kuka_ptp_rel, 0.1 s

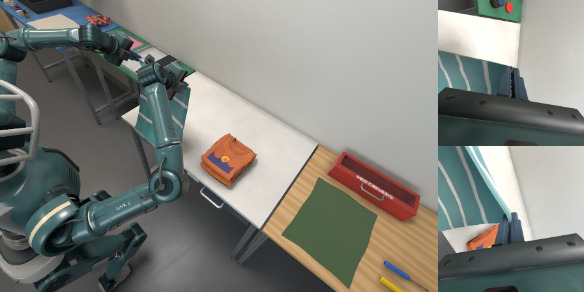R joints 118 34 -78 85 -100 81 -37, 586 -136 1172, 74 18 -65, 67 -9 74, 3. L joints 139 26 -111 83 -88 74 138, 584 134 1161, 74 7 -67, 67 -17 72, 4. Torso joints 251. Base. Camera 128 -620 1690, 51 33 -80, 64 -77 9

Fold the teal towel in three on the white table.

R: PTP_REL {A1 -0.75, A2 -0.56, A3 -0.35, A4 -1.34, A5 -0.87, A6 -1.27, A7 -0.81}
R: GRIP(0.2)
L: PTP_REL {A1 -0.97, A2 -0.76, A3 -0.24, A4 -1.48, A5 -0.74, A6 -0.80, A7 -0.43}
L: GRIP(0.0)
